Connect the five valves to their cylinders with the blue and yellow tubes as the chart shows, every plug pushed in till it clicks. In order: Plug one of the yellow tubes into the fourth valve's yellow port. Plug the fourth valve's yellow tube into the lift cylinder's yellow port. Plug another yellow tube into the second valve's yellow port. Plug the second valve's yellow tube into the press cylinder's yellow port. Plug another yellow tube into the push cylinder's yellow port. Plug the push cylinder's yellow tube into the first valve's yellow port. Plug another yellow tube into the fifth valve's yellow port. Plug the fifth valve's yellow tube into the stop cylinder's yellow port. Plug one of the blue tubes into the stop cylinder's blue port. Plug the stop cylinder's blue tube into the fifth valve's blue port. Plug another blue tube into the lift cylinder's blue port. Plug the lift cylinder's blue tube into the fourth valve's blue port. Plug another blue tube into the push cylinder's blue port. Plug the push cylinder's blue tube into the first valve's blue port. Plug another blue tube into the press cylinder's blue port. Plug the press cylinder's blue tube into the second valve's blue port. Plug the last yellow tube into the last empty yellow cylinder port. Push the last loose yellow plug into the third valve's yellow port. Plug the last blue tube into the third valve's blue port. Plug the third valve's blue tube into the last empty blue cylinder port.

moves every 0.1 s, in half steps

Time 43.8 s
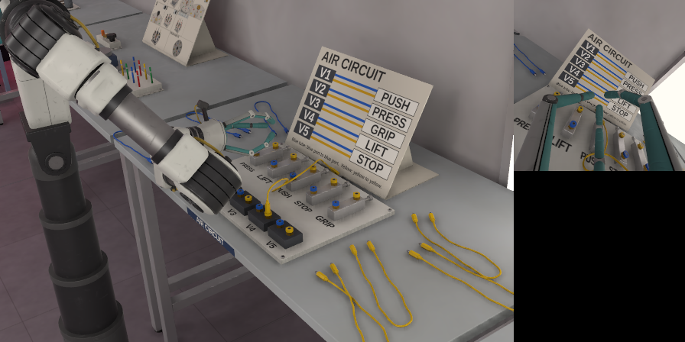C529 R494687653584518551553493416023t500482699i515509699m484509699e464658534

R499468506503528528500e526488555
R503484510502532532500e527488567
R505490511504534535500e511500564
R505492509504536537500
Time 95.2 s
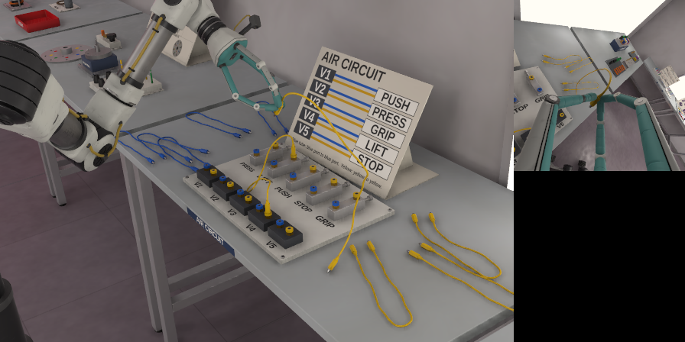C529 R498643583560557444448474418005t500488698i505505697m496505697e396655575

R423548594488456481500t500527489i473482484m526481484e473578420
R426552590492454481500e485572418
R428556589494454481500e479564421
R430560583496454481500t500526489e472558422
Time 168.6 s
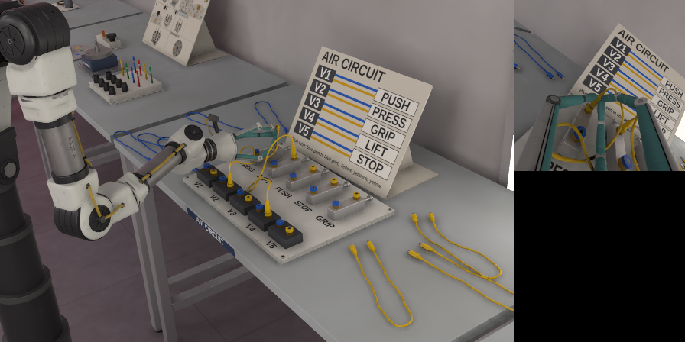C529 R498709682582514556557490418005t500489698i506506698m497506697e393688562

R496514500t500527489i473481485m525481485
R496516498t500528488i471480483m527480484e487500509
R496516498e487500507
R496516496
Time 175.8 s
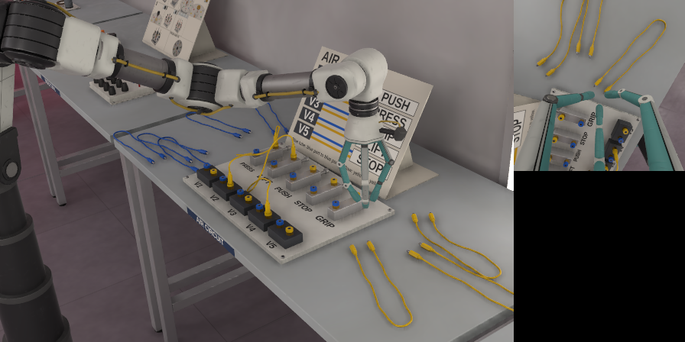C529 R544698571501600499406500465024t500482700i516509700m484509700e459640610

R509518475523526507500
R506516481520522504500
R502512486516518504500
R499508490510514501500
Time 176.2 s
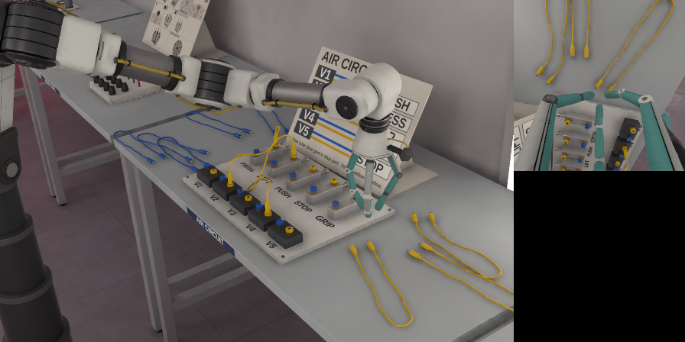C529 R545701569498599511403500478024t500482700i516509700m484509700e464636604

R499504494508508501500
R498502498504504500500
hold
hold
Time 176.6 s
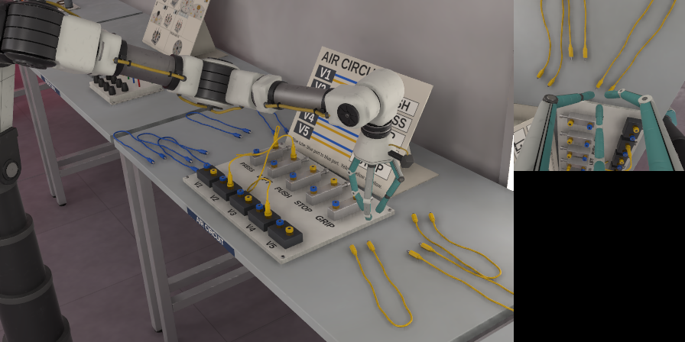C529 R546702568498599514402500481024t500482700i516509700m484509700e465636603

R496496498
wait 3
R494496499
hold
R494498499
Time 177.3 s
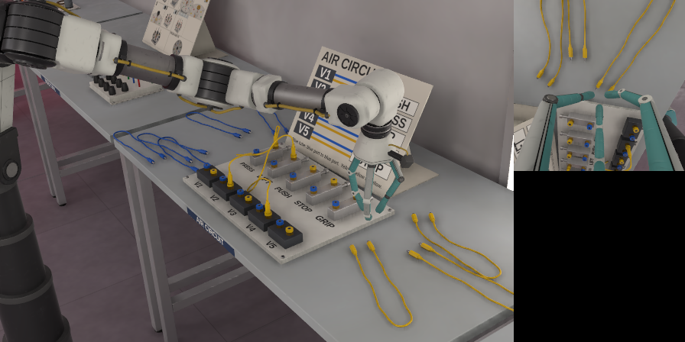C529 R545702568498599514402500482024t500482700i516509700m484509700e465636603

hold
hold
R496510498t500501500i499499500m502499500
R496526498t500508497i490494496m510494496
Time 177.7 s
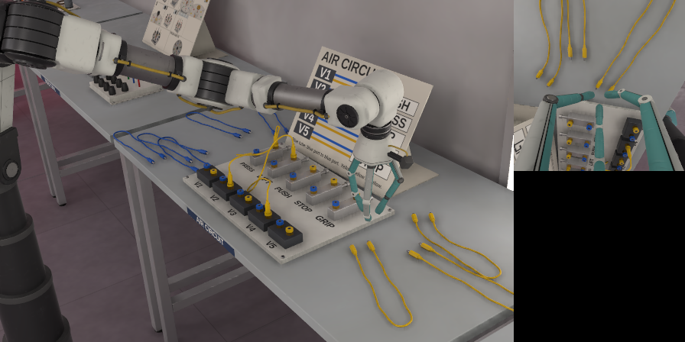C529 R545703568498599514402500482022t500483700i515509699m485508700e465636603

R496546500500502500500t500503500i498499500m502499500
R496560500500504500500t500505499i494497498m506496498
R496570500t500513495i484491493m517490493
R496572500t500499501i501501501m498501501
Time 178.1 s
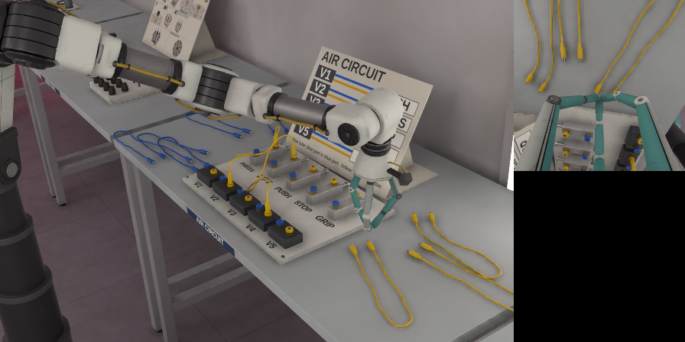C529 R545713568497599514401500483000t500493696i505502695m496502696e464638601

R496566500500502498500e497526470
R496560500t500493503
R496550500
R496540500
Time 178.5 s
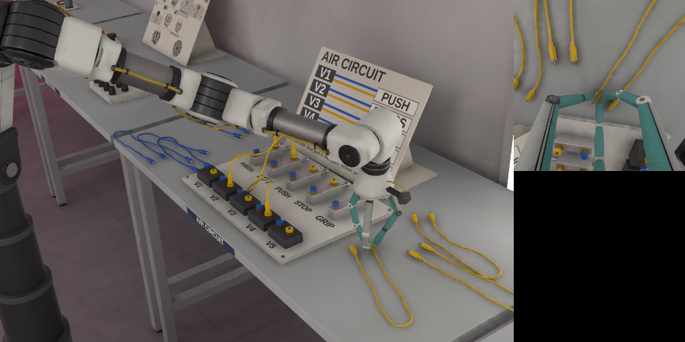C529 R545724568498599514401500484015t500486700i512507699m488507699e463642599

R496528500
R498518500
R496510500
Ri502500501
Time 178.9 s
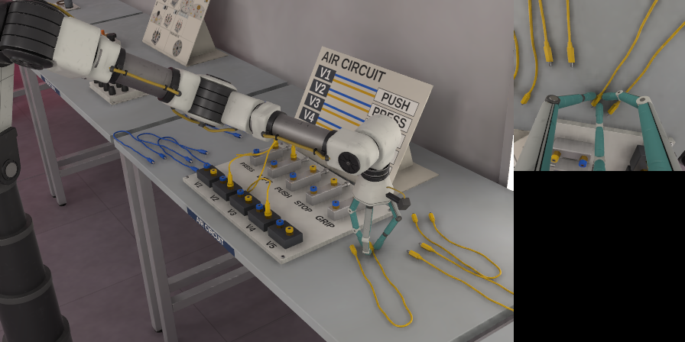C529 R545726568498599514401501484016t500485700i511507698m488508699e462643597

hold
Rt500505500i499498501
hold
R496506502500500502500t500501500
Rt500506497i496496498m508495497
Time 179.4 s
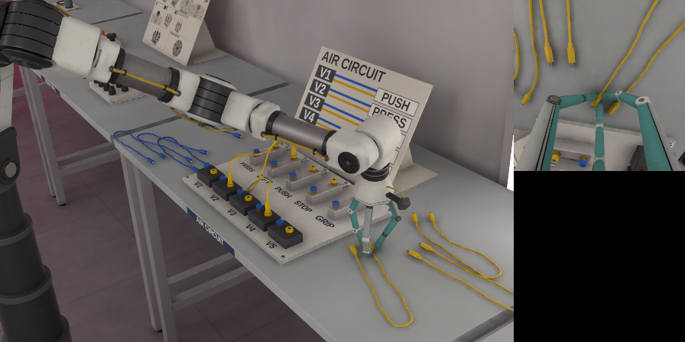C529 R546726568499599514401501484014t500487700i510507699m487508700e463643597

Rt500517493i483489492m521487491
Rt500527488i471483485m531481484
Rt500529488i470481484m528480485
R494504501i471480484m521480487
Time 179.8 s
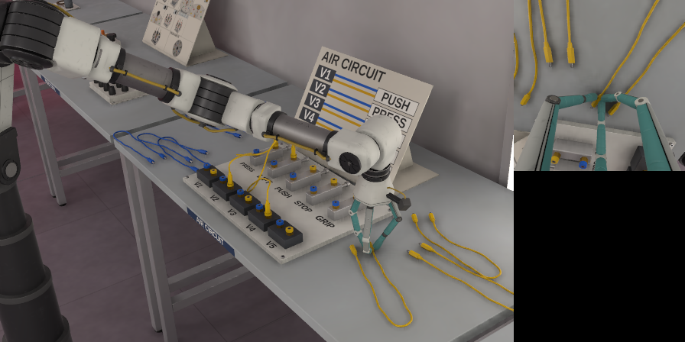C529 R546726568498599514401500484005t500489698i506506697m497507696e463643597

Rt500527489i472480484m521479487
Rm520479487
hold
Ri473479484m520478487
hold
Rm519477488
R494502501
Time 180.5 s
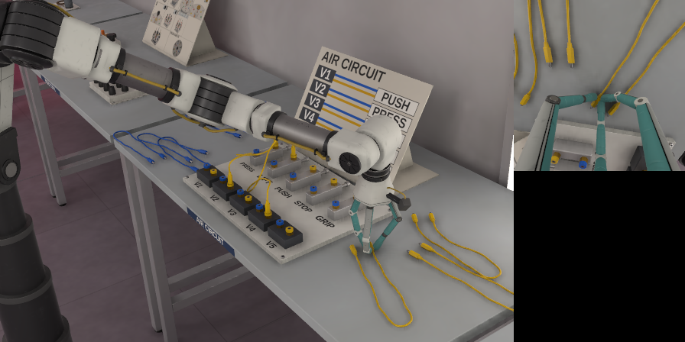C529 R546726568498599514401500484005t500489698i506505697m497506697e463643597

R494490501
R494472503i474478484m518476487
R496442502i472482484m526481484
R496414498498502500500t500521492i481487490m519486490
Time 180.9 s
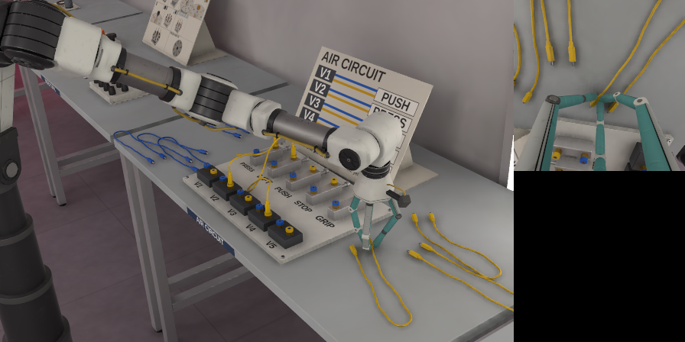C529 R545723569498599514401500484004t500488698i505505697m496505697e463642599

R500390486487504494500t500520493i483488491m517487491
R503378472475506491500
R509372459465508488500t500523491i479485489m520485489e499484524
R512370447461508488500t500526489i475483486m524483486e503488510
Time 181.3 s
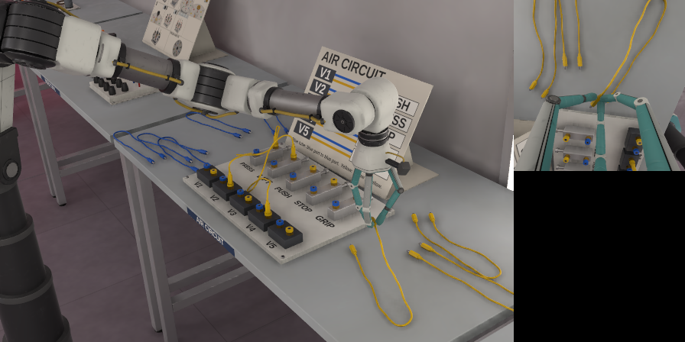C529 R547705564502600503401503487005t500488698i505505697m496506697e462639605

R513374435461508490500t500528488i472481484m527481484
R516376429461506490500
R515380423463504490500t500521492i481486490m518486490
R515382421465502490500t500520493i482487491m517486491
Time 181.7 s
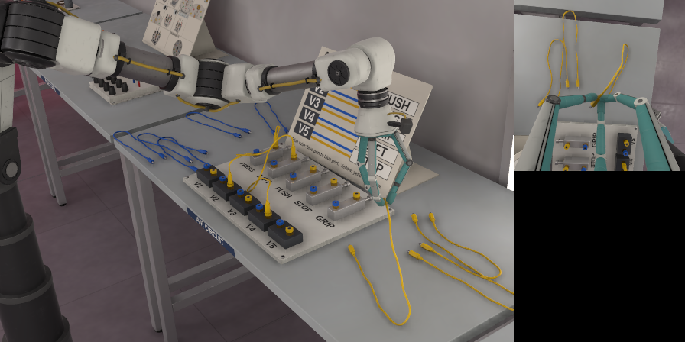C529 R550685552508598481401506489005t500489698i505506697m497506697e463637606

R513384419465502492500
R513384417465500492500e524488462
R511386417465498492500e523492458
R509386417465496490500
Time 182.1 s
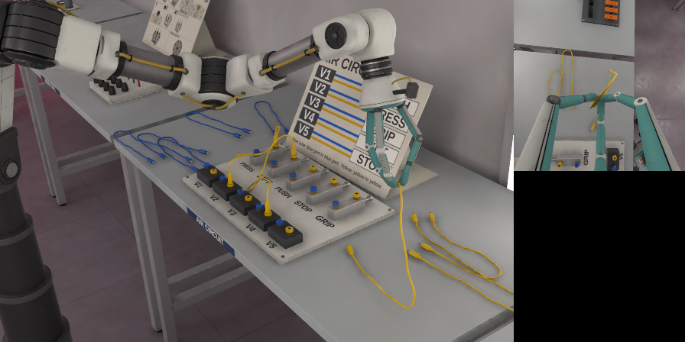C529 R553666537513592462401509488005t500489699i505506697m496506697e466635601

R507386416463494490500
R507384420461492490500
R502386432459488489500
R496388447457484489500e497524472
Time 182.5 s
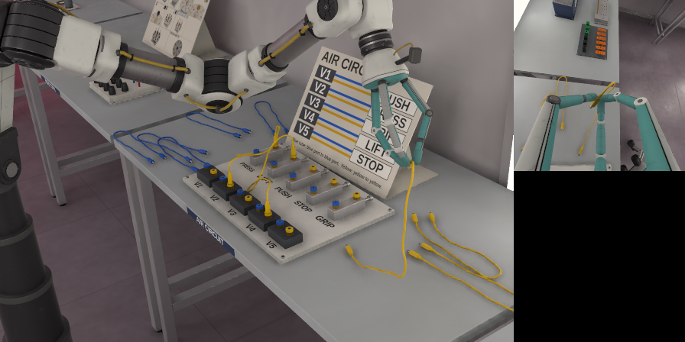C529 R555647523519581445402511482005t500489699i505506697m496506697e468635597

R486402478457478487500e480544484
R479420510459474487500t500521492i480486490m518485490
R468442549461470488500
R461462580465468488500
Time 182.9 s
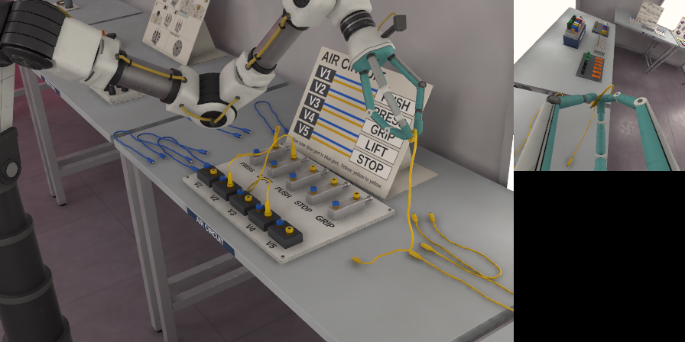C529 R554633522533565431407511466005t500489698i505506697m496506697e462644596

R454482606467466486500t500524490i477484487m522483487
R450498621471464487500t500527489i474482485m525482486
R449512631475464489500t500524490i477484487m522483487e395592521
R449520633477464489500t500519493i482487491m517486491e394584512
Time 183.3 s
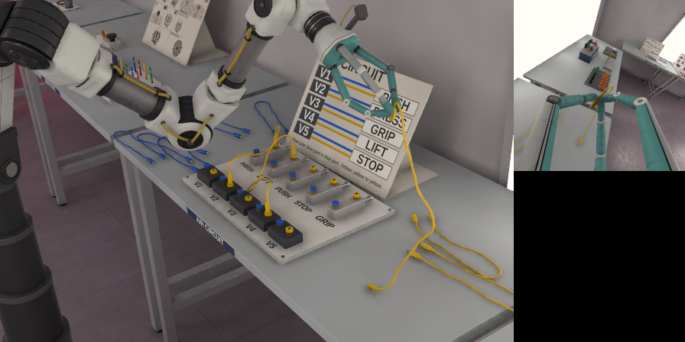C529 R548630540552550430417510446005t500489698i505506697m497506697e446659602

R451528633481466490500e395576504
R451532631483466490500
R453538632485466492500
R453540630487466492500
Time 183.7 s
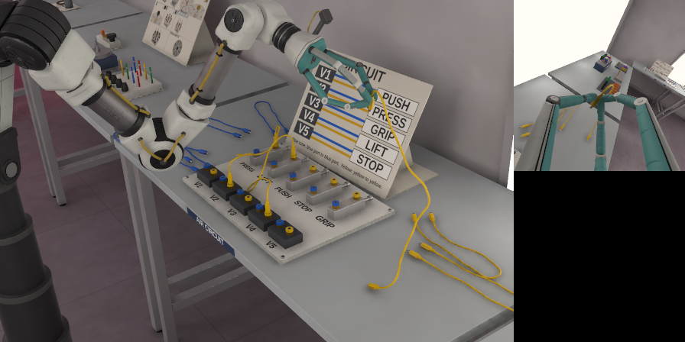C529 R542635563567539437429508430005t500489698i505506697m496506697e428672603

R454544628487464492500
R456546626489462493500
R456550624489462491500
R456552622489460491500
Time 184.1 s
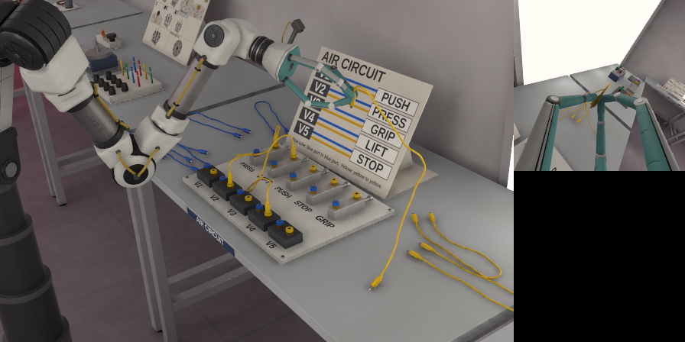C529 R536642585580532450446505416005t500489698i505506697m496506697e411679600

R456558622489458491500
R459560620489458493500
R459562618491456493500
R461564614491454491500
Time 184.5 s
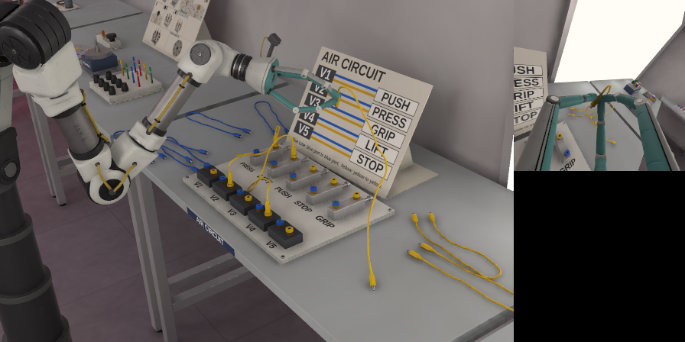C529 R531651606591525468467501406005t500489698i505506697m496506697e397684593

R462568606491452491500
R465568599491450491500
R468568589493450493500t500522491i478485488m520484489
R471568581493450493500t500525490i475483486m523482487
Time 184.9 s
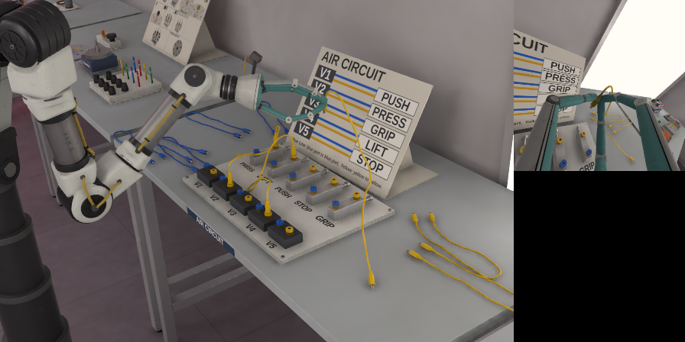C529 R526662625598520493493497400005t500489698i505506697m496506697e390688579

R474568570493450493500t500528488i472481483m526480484
R477566560493448493500
R481564548495448493500i472481484
R484564538495450493500
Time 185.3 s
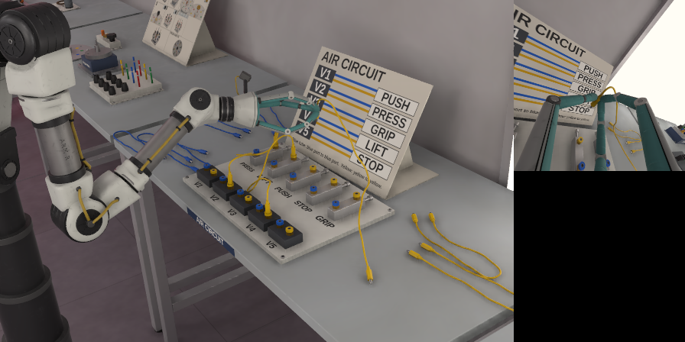C529 R522673637597516519521492402004t500489698i505506697m497506697e392688560

R487562529495450493500e579462348
R492562519495450493500e604444341
R495560511495452493500e613432348
R498562504494458495500e602430377
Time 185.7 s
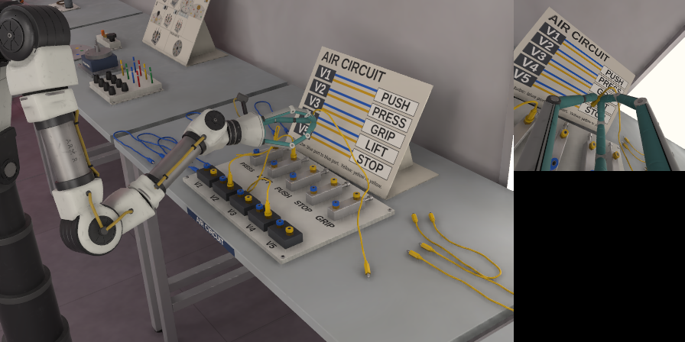C529 R521684643589513544545488412004t500489698i505506697m497506697e405681536

R496570502496470498500t500524490i476483487m523482487e571448421
R496578500t500519493i483487491m517486491e538472462
R496576500e507496495
R494568499e489510511
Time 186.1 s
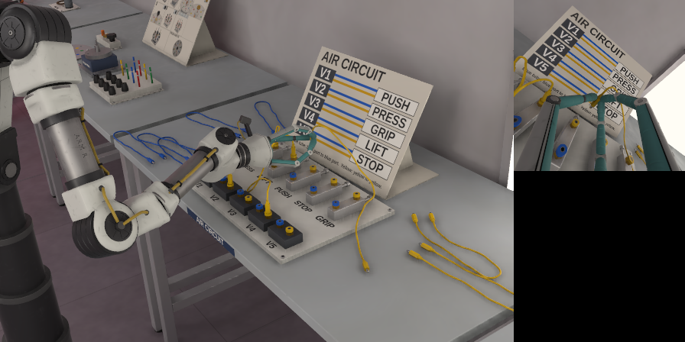C529 R520696644583513555556486418005t500489698i505506697m496506697e412676527

R496550500
R496536500
R498518502
hold
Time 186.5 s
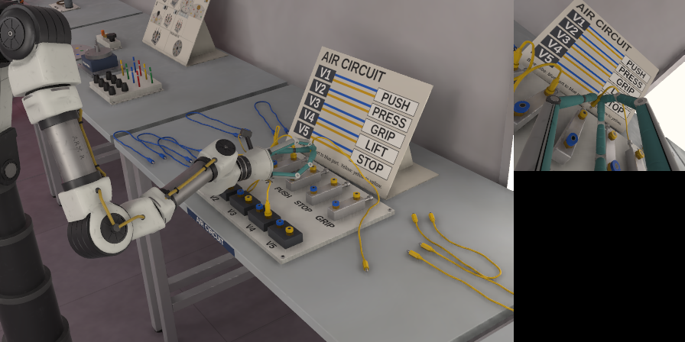C529 R520703644582513555556486419005t500489698i505506697m496506697e409678529

hold
hold
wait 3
R500496500
hold
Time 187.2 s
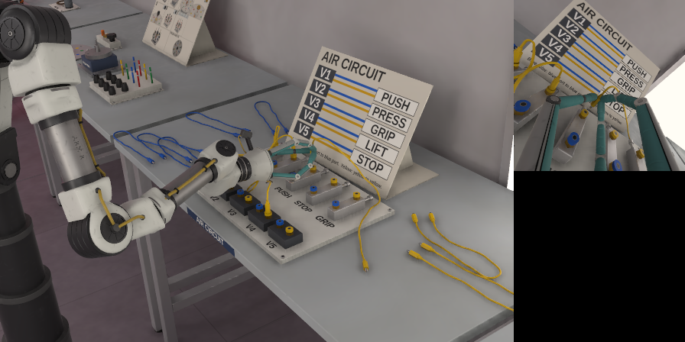C529 R520704644582513555556486419005t500489698i505506697m496506697e410678530

hold
R498498500
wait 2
R496500500
R494504499
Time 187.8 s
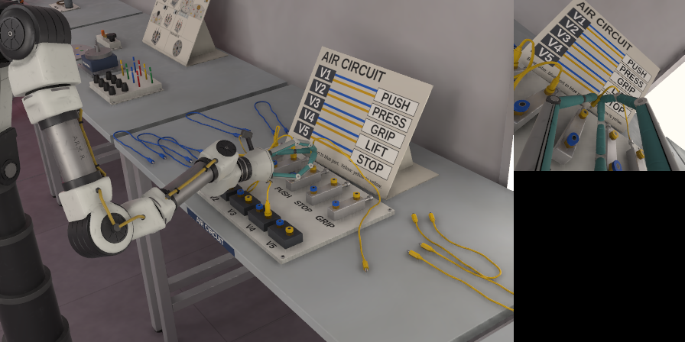C529 R520704644582513555556486419005t500489698i505506697m496506697e410678530

R494508499502500502500
R492510497504500504500
R494510497503500506500
R494510497
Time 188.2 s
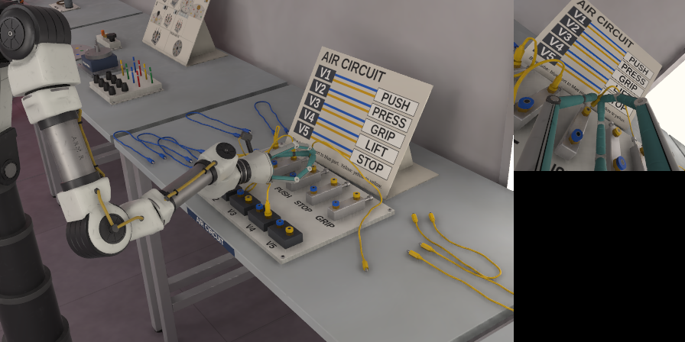C529 R520706644582515555557489418005t500489698i505506697m496506697e409678530

R498508500
R502508502
R506506503
R508504503
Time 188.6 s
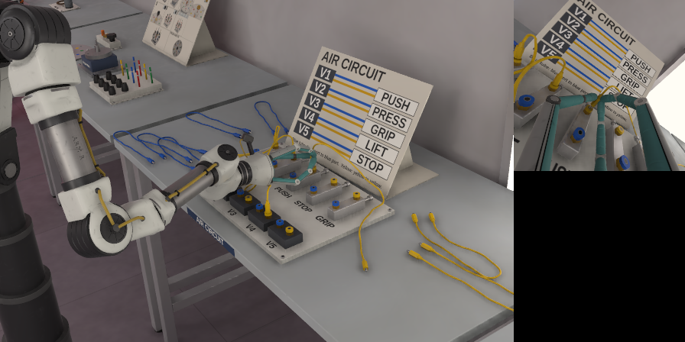C529 R520708644582515555557489418005t500489698i505506697m496506697e409678530

R504504502
R500506500
R496508498
R496510498t500521492i480486490m518485490
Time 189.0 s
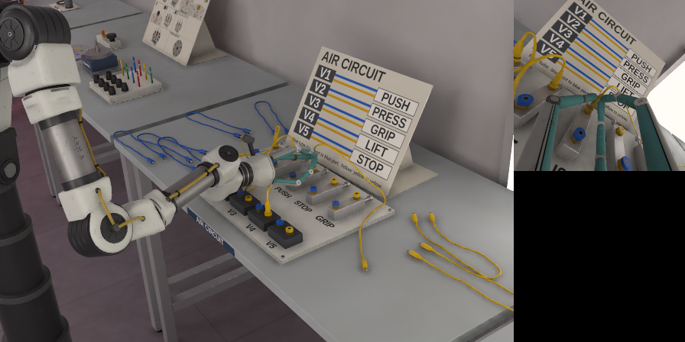C529 R521708644582515555557490418005t500489698i505506697m497506697e409679531

R496512498t500524490i477484487m522483487
R496514500t500527489i473482485m525481486
R496516498t500528488i471481483m526480484
R496516498500500502500
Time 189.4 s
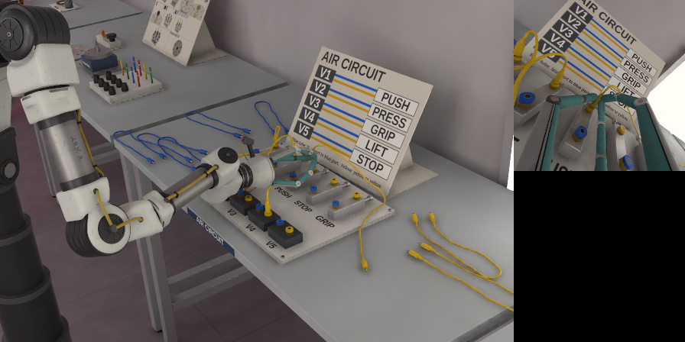C529 R520709644582514555557489419005t500489698i506506697m498506697e408679532

R496518496
R496518496
R498520496
R500520496
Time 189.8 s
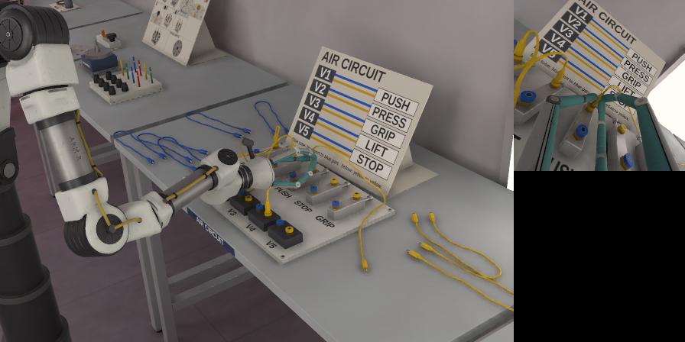C529 R520710644582514556557490419005t500489698i506506697m498507696e408679532

R502520498m524480485
R502520500
R500518500
hold
